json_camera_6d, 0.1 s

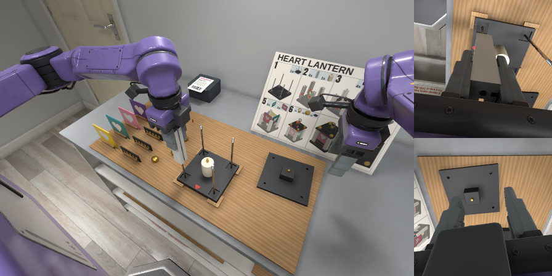R 303 51 467, 5 69 72, -38 68 -62, 55. L -79 5 521, 6 68 73, 54 -63 55, 30. Base. Camera 580, -5 -69 -73
{"right": {"position": [0.303, 0.051, 0.467], "rotation": [0.924, 0.246, -0.293, -0.380, 0.683, -0.623], "gripper": 0.055}, "left": {"position": [-0.079, 0.005, 0.521], "rotation": [-0.839, -0.363, 0.405, 0.541, -0.634, 0.552], "gripper": 0.030}, "base": [0.000, 0.000, 0.000]}

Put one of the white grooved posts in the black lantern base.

{"right": {"position": [0.303, 0.051, 0.467], "rotation": [0.924, 0.246, -0.293, -0.380, 0.683, -0.623], "gripper": 0.055}, "left": {"position": [-0.077, 0.039, 0.557], "rotation": [-0.839, -0.363, 0.406, 0.541, -0.634, 0.552], "gripper": 0.000}, "base": [0.000, 0.000, 0.000]}
